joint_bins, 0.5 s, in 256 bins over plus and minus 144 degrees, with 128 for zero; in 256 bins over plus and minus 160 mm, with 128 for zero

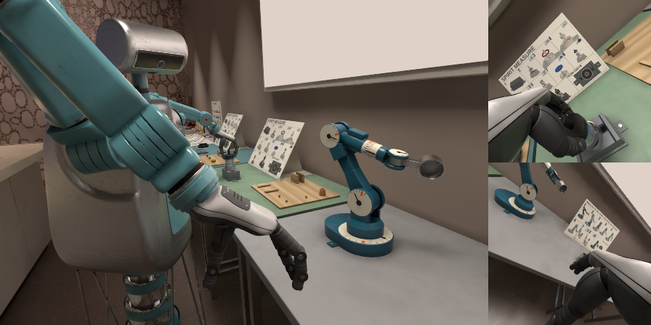R joints 15 147 -44 136 22 1 105, 347 -434 1023, 0 0 -100, 100 0 0, 96, tips 15 -12 123, 21 106 124, 4 106 125. L joints 71 132 -88 112 95 -30 9, 238 643 972, 0 1 -100, -89 -45 0, 42, tips 15 -17 124, 21 -75 126, 4 -74 125. Torso joints 289. Base. Camera 359 -775 1264, -3 97 -23, 100 2 -7

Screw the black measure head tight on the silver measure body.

128 128 128 128 128 128 128 255 128 128 128 128 128 128 128 128 128 147 120 124 108 151 99 70 74 128 128 128 128 128 128 128 128 128 128 128 128 128
